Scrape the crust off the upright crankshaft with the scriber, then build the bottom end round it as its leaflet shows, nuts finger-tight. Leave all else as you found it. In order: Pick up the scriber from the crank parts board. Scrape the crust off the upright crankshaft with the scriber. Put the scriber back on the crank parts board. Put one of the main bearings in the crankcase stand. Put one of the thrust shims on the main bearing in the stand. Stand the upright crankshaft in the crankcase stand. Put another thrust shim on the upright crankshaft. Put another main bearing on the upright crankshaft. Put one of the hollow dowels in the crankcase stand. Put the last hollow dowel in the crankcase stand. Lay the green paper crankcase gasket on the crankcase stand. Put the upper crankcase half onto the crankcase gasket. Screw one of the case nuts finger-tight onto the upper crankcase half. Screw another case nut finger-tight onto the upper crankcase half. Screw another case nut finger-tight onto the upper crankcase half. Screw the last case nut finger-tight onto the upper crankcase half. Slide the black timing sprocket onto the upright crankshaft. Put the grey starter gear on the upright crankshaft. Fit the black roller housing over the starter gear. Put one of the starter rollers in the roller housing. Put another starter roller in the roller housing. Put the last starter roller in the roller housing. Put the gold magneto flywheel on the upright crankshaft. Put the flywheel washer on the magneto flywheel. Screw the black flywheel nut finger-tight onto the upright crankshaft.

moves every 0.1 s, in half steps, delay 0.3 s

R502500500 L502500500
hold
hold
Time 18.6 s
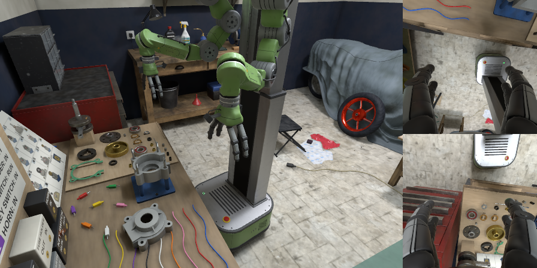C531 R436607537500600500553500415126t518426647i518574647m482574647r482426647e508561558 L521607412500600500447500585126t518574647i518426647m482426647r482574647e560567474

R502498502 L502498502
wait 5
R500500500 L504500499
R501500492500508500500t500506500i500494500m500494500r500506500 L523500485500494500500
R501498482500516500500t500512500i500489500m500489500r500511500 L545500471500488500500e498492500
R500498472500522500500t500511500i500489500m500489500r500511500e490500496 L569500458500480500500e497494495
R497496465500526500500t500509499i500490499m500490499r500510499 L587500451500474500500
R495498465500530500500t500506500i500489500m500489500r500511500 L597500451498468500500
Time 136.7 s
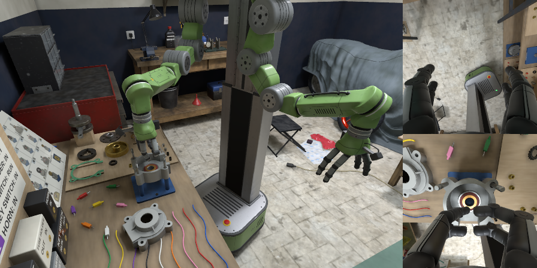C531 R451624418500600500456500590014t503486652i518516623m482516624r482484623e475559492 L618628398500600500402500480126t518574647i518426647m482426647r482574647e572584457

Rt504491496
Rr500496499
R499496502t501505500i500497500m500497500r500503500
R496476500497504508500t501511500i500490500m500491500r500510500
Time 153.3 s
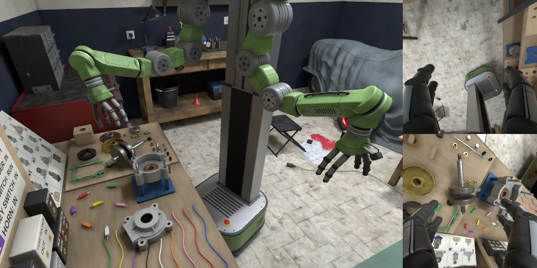C531 R411608452528594481577466446117t518434647i518566647m482566646r482434646e452565512 L618628398500600500402500480126t518574647i518426647m482426647r482574647e572584457

R501542503e500546500 L501540503e500544500
R499554502e500554500 L499552502e500554500
R499556502e500552500 L499556502e499552502
R499554502e501552503 L499554502e499550502
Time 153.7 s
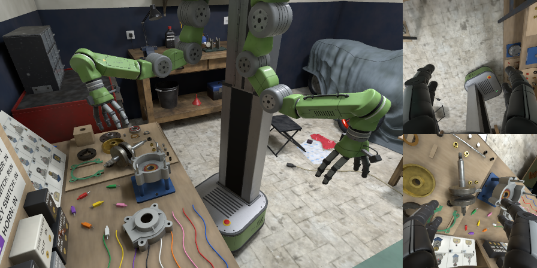C531 R412612452528594481577466446117t518434647i518566647m482566646r482434646e452567512 L618631398500600500402500480126t518574647i518426647m482426647r482574647e572586457

R501546503e500550500 L501548503e500548500
R501536503e500544500 L501538503e501546498
R501526503e500534500 L501526503e501536498
hold
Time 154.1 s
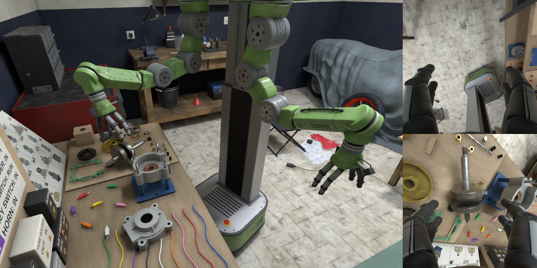C531 R411623452528594481577466447117t518434647i518566647m482566646r482434646e452578512 L618643398500600500402500480126t518574647i518426647m482426647r482574647e572597458

hold
hold
hold
hold
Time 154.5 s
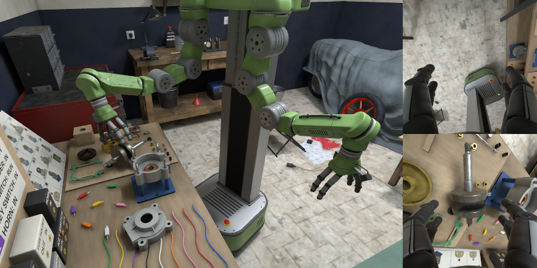C531 R411628452528594481577466447117t518434647i518566647m482566646r482434646e452585512 L618647398500600500402500480126t518574647i518426647m482426647r482574647e572604457

R502510501
R504522500497502501500
R506530500
R509532499
R510534497
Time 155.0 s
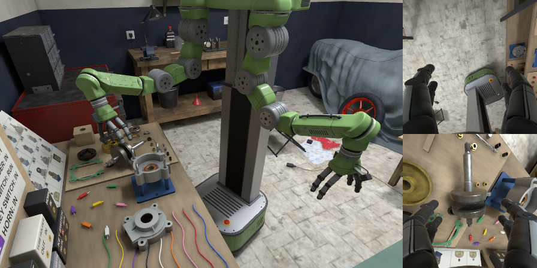C531 R412629452528594481577466446117t518434647i518566647m482566646r482434646e453587512 L618647398500600500402500480126t518574647i518426647m482426647r482574647e572604457

R510536495
R511536493
R512536496
R510532497
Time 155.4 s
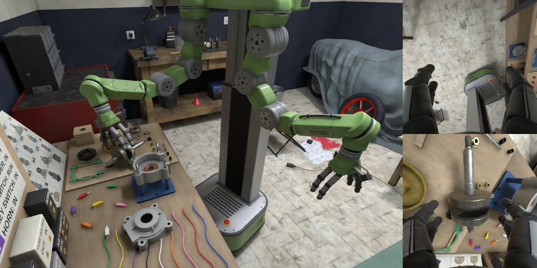C531 R413635451528594480577466446117t518434647i518566647m482566646r482434646e454590513 L618647399500600500402500480126t518574647i518426647m482426647r482574647e572604457

R508524496
R505512498
R504504501
hold
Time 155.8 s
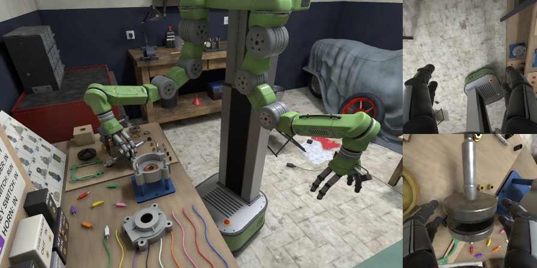C531 R415643450528594480577466446117t518434647i518566647m482566646r482434646e455593513 L618648398500600500402500480126t518574647i518426647m482426647r482574647e572604457

hold
Rt500504500i500498500m500496501r500503501
Rt500506500i500496500m500494501r500506501
Ri500496500m500494500r500505500
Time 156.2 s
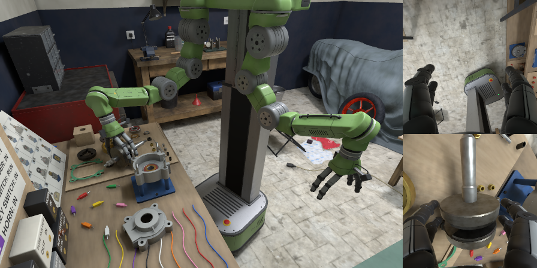C531 R416645449528594480577466446116t518434647i518566647m482566646r482434646e456594513 L618648398500600500402500480126t518574647i518426647m482426647r482574647e572604457

Ri500496500m500496500r500504500
Rt500501500i500496500m500496500r500503500
Rt500501500i500496500m500495500r500504500
Rt500503500i500496500
Rt500503500i500496500m500495500r500504500
Rt500504500i500496500m500501500r500504500
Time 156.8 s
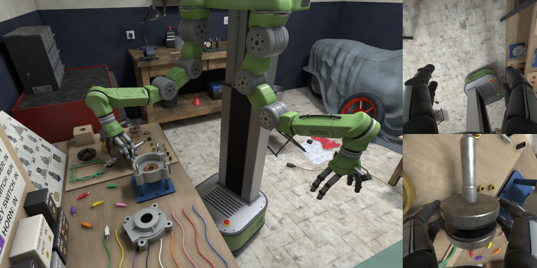C531 R416645449528594480577466446105t518440647i518560647m482558647r482441647e456594513 L618648398500600500402500480126t518574647i518426647m482426647r482574647e572604457

Rt500503500i500501500m500501500r500504500
Rt500503500i500501500r500499500
Rt500503500
Rt500503500
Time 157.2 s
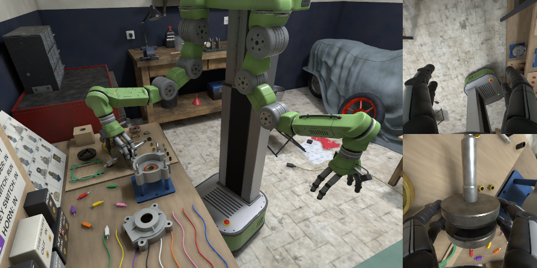C531 R416645449528594480577466446097t518444647i518556647m482557647r482445647e456594513 L618648398500600500402500480126t518574647i518426647m482426647r482574647e572604457

Rt500501500
Rt500510500i500482501m500482501r500517500
Rt500523499i500464498m500463498r500536497
Rt500533496i500451492m500450492r500547491
Rm500452492
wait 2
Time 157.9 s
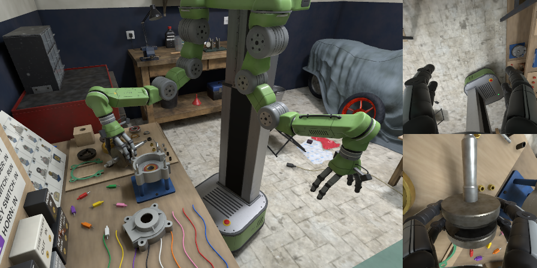C531 R416645449528594480577466446091t518448647i518555647m482554647r482448647e456594513 L618648398500600500402500480126t518574647i518426647m482426647r482574647e572604457

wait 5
R499494502
R499490502
R499484502
R499478502
R499470502
R499464502
R499460502
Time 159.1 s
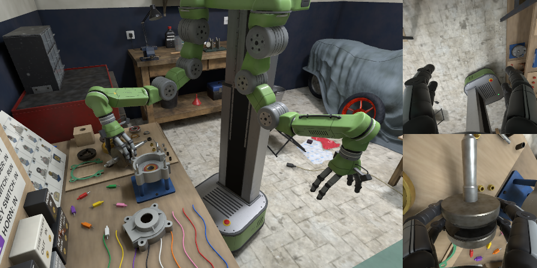C531 R416645449528594480577465446091t518448647i518554647m482554647r482448647e456594513 L618648398500600500402500480126t518574647i518426647m482426647r482574647e572604457

R499462502
R499456504
hold
hold
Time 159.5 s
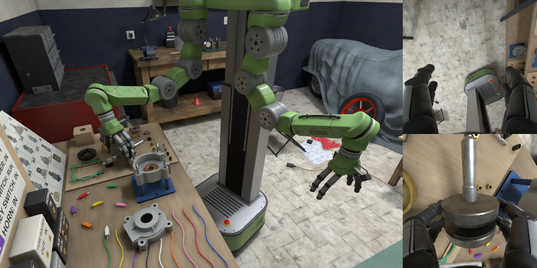C531 R416641449528594480577466446091t518447647i518554647m482553647r482447647e456594513 L617647398500600500402500480126t518574647i518426647m482426647r482574647e572604457

hold
hold
hold
R501478503
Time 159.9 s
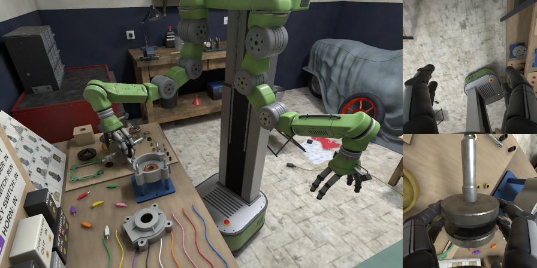C531 R416639449528594480577466446091t518447647i518554647m482553647r482447647e456592513 L618647398500600500402500480126t518574647i518426647m482426647r482574647e572604457

R500470504
R500464504
R499462504
R501460503
R501458503
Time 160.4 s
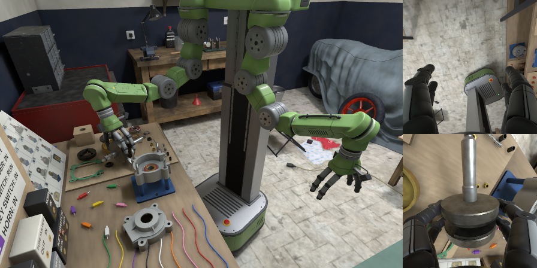C531 R416637449528594480577466446091t518447647i518554647m482553647r482447647e456592513 L617647398500600500402500480126t518574647i518426647m482426647r482574647e572604457

R500460504
R500466504
R500474504
R501480503
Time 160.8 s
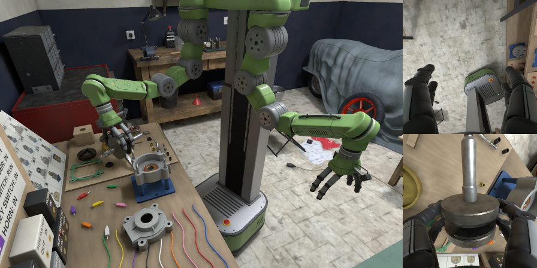C531 R416632449528594480577466446091t518447647i518554647m482553647r482447647e455590512 L617647398500600500402500480126t518574647i518426647m482426647r482574647e572604457

hold
hold
hold
R500484504
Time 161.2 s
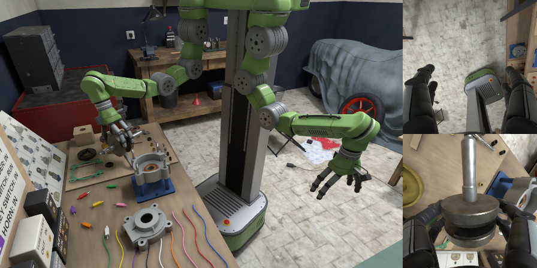C531 R416630449528594480577466446091t518447647i518554647m482553647r482447647e455588512 L618647398500600500402500480126t518574647i518426647m482426647r482574647e572604457

R500482504500498500500
R499476504500494500500
R497470501501488503500
R497464501503486503500
R497462501504486506500
R496460500504486508500
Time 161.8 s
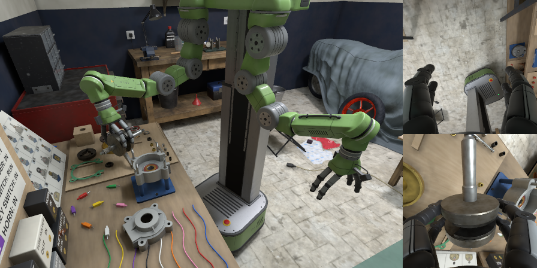C531 R415629449528594481579466448091t518447647i518554647m482553647r482447647e455588512 L617647398500600500402500480126t518574647i518426647m482426647r482574647e572604457

R494460500504484508500
R493460497504484508500
R491458497505482510500
R491456497504482512500
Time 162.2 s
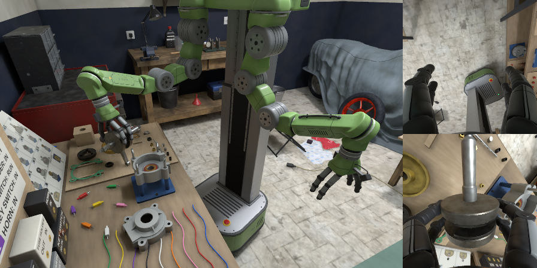C531 R414625449526596486585471456091t518447647i518554647m482553647r482447647e454583510 L618647398500600500402500480126t518574647i518426647m482426647r482574647e572604457

R490456498504482512500e499460485 Le500502500
R491456497504480512500e499460485 Le500504500
R488456498504480512500e499460485 Le501504498
R486458497504480512500e497462484 Le501504498
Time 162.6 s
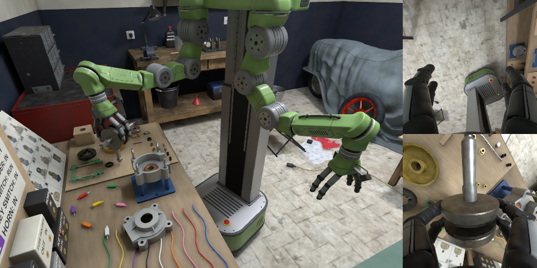C531 R412620448520598492592478467091t518447647i518554647m482553647r482447647e453577507 L617647398500600500402500480126t518574647i518426647m482426647r482574647e572604458

R483458500506478513500e495460483 Le501504498
R480460503509478510500
R475460505511478510500
R471462509514476509500
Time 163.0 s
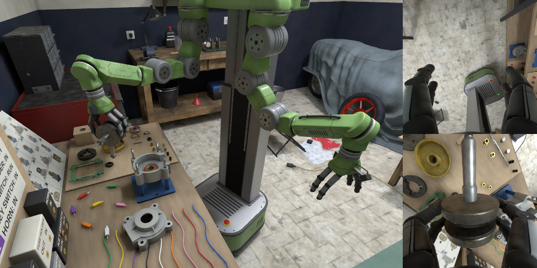C531 R409615447513599498597487481091t518447647i518554647m482553647r482447647e453571504 L618647398500600500402500480126t518574647i518426647m482426647r482574647e572604457

R471466509515476510500
R469470510515476510500
R471476510514474509500
R470478512514474507500e486490480
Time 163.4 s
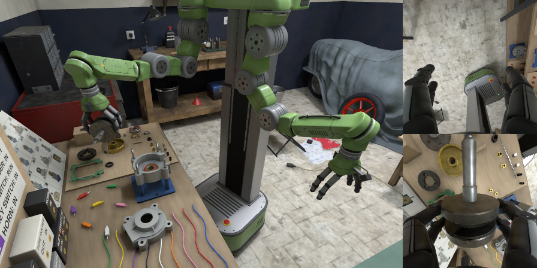C531 R403611448506599508600494497091t518447647i518554647m482553647r482447647e452563500 L617647398500600500402500480126t518574647i518426647m482426647r482574647e572605457

R471480510517474506500e483496477
R470482512517474506500e483492477 Le498490499
R470480512519474507500e486486480
R471480515519474507500e490488481
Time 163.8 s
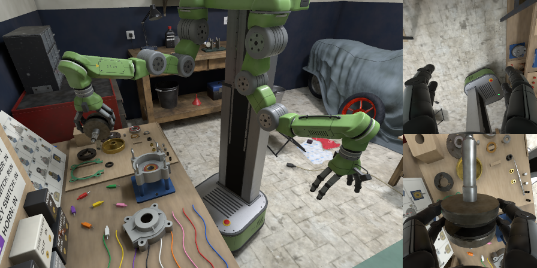C531 R396610450498598519599499515091t518447647i518554647m482553647r482447647e449559496 L618648398500600500402500480126t518574647i518426647m482426647r482574647e572605457

R473482516518474509500e493490485
R472480517520474510500e496490488
R473482520519474511500e500498489
R475484521519474511500e504506495
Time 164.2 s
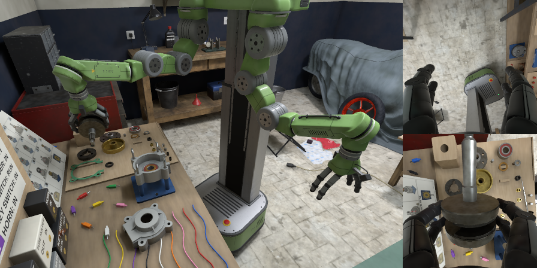C531 R389610453490595531594499534091t518447647i518554647m482553647r482447647e446559492 L617647398500600500402500480126t518574647i518426647m482426647r482574647e572604457

R477484521519474513500e507510498 Le498494499
R479482522520474514500e510512502
R481484523520474516500e515516506
R483484523518474515500e517522511
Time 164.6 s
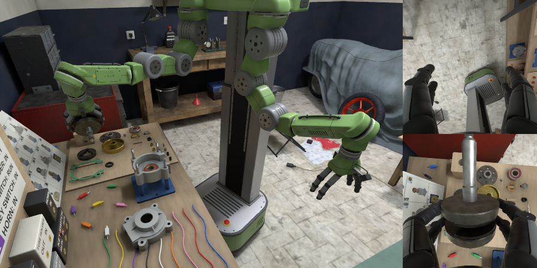C531 R382610457477588541586499551091t518447647i518554647m482553647r482447647e447561491 L617647398500600500402500480126t518574647i518426647m482426647r482574647e572605457

R485486524517474517500e520526516
R484486526516474519500e522532521
R486486527516474519500e525536524
R485484529516474519500e526536529
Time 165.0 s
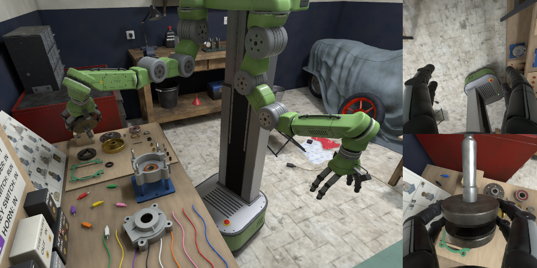C531 R376609462461580546575499566091t518447647i518554647m482553647r482447647e450566493 L617647398500600500402500480126t518574647i518426647m482426647r482574647e572604457

R487484529516474521500e527536531
R489486530515476523500e529540536
R489486530513476522500e530542539
R489486530513476522500e530540541
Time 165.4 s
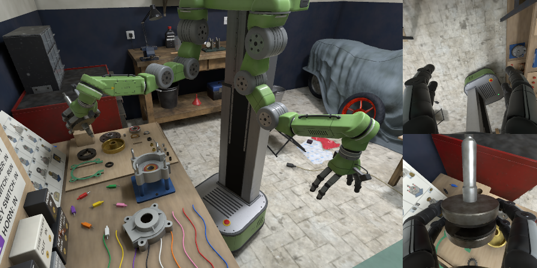C531 R371610467442568545561499579091t518447647i518554647m482553647r482447647e456575499 L617647398500600500402500480126t518574647i518426647m482426647r482574647e572604457

R491484531511476523500e532536546
R493486530511476523500
R493484530509476522500
R491486529508476524500
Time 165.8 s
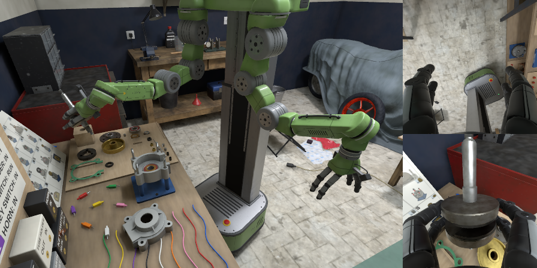C531 R367610474426555539546499589090t518447647i518554647m482553647r482447647e462584508 L617647398500600500402500480126t518574647i518426647m482426647r482574647e572604457

R491484531508478524500
R493484530506478524500
R494484528504478523500
R494488528504480523500
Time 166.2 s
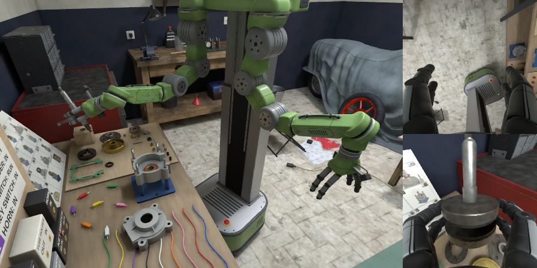C531 R364610479413541528530499595090t518447647i518554647m482553647r482447647e469592518 L617647399500600500402500480126t518574647i518426647m482426647r482574647e572604457

R494488528502480522500
R492488527502480522500
R493490525501480522500
R494490523501482520500
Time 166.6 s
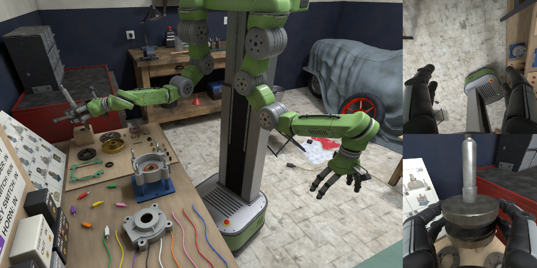C531 R361611485405527516516499599090t518448647i518554647m482553647r482447647e476598528 L617647399500600500402500480126t518574647i518426647m482426647r482574647e572604457

R494490521499484519500
R492490521499484519500
R493490519500484517500
R493490519498484516500
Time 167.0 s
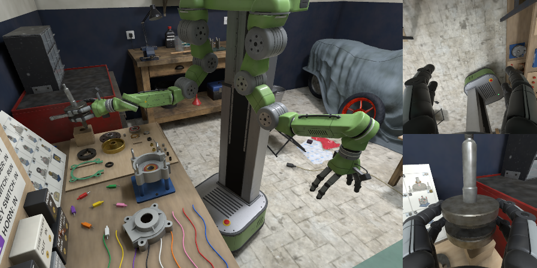C531 R359612490401515503503499600090t518448647i518554647m482553647r482448647e481602536 L617647399500600500402500480126t518574647i518426647m482426647r482574647e572604457

R492488516499486515500
R493488514498488510500
R495486509499490508500
hold
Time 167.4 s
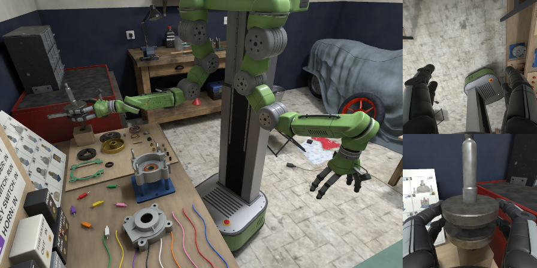C531 R356613493401505491491500600090t518448647i518554647m482553647r482448647e484606539 L617647399500600500402500480126t518574647i518426647m482426647r482574647e572604457

hold
hold
hold
hold
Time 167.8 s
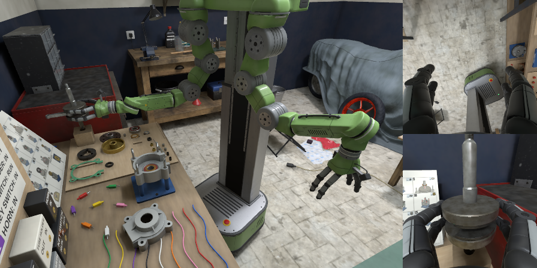C531 R354614495401502486486499599090t518448647i518554647m482553647r482448647e485608541 L617647399500600500402500480126t518574647i518426647m482426647r482574647e572604457

hold
R506478500499500504500
R506474500
R507472498
hold
R506482500
hold
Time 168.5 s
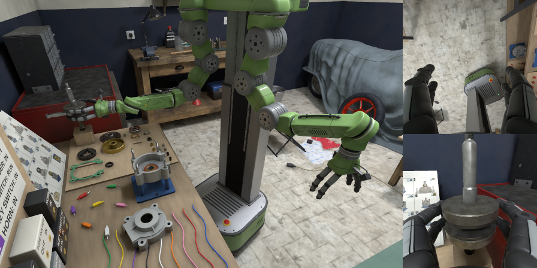C531 R354613495401501486486499599090t518448647i518554647m482553647r482448647e485608541 L617647399500600500402500480126t518574647i518426647m482426647r482574647e572604457

hold
R504484500498500506500
R504486500
R505490498499500508500
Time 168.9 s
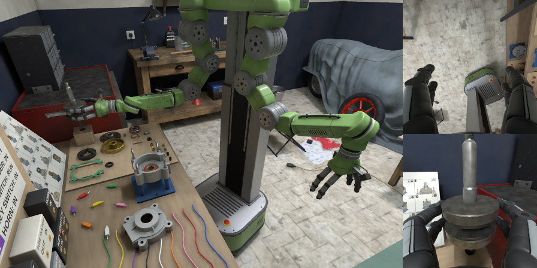C531 R355612494401501486486499599090t518448647i518554647m482553647r482448647e485607541 L617647399500600500402500480126t518574647i518426647m482426647r482574647e572604457

R505490498499500508500
R507490498497500508500
R506488500497500508500
R506494502
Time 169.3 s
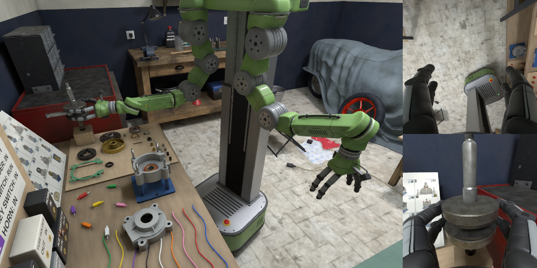C531 R355613494401499486486499599090t518448647i518554647m482553647r482448647e485609541 L617647399500600500402500480126t518574647i518426647m482426647r482574647e572604457

R504498501
R504500501
R504500501
R504500501
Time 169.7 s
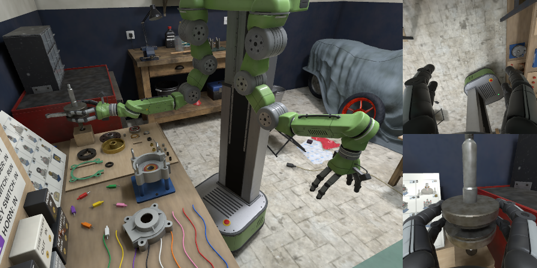C531 R355614494401496486486500599090t518448647i518554647m482553647r482448647e485612541 L617647399500600500402500480126t518574647i518426647m482426647r482574647e572604457

R504500501
hold
hold
R506484502
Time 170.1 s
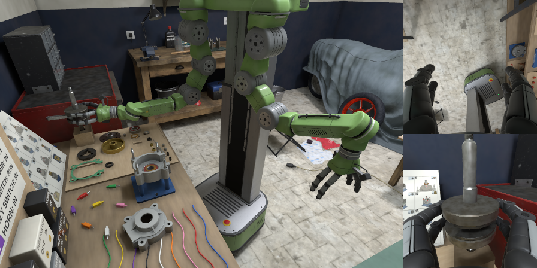C531 R355618494401496486486500599090t518448647i518554647m482553647r482448647e485613540 L617647399500600500402500480126t518574647i518426647m482426647r482574647e572604457

hold
hold
R504484500
R504488500
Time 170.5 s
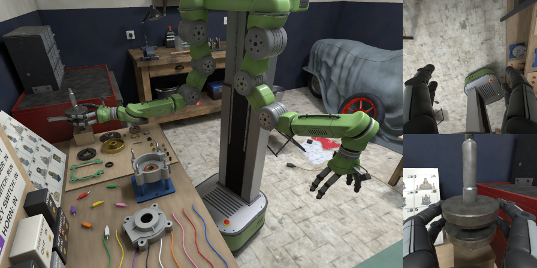C531 R355619494401496486486500599090t518448647i518554647m482553647r482448647e485613540 L617647399500600500402500480126t518574647i518426647m482426647r482574647e572604457

R504490500501500503500
R504490501
R504492501
R504494501
